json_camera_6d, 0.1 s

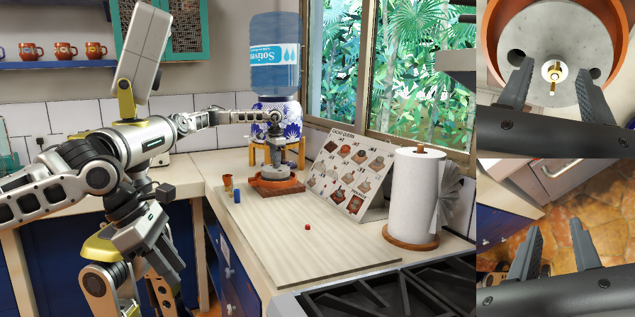R -111 198 556, 53 82 20, -5 26 -96, 31. L 167 19 1412, 3 96 26, -30 -24 92, 46. Base. Camera 531, -4 -96 -27
{"right": {"position": [-0.111, 0.198, 0.556], "rotation": [0.846, -0.501, -0.184, -0.053, 0.264, -0.963], "gripper": 0.031}, "left": {"position": [0.167, 0.019, 1.412], "rotation": [-0.954, 0.107, -0.282, -0.300, -0.243, 0.922], "gripper": 0.046}, "base": [0.000, 0.000, 0.000]}

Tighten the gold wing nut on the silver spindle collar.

{"right": {"position": [-0.111, 0.199, 0.556], "rotation": [0.846, -0.501, -0.184, -0.053, 0.265, -0.963], "gripper": 0.031}, "left": {"position": [0.167, 0.018, 1.412], "rotation": [-0.953, 0.108, -0.283, -0.302, -0.242, 0.922], "gripper": 0.046}, "base": [0.000, 0.000, 0.000]}
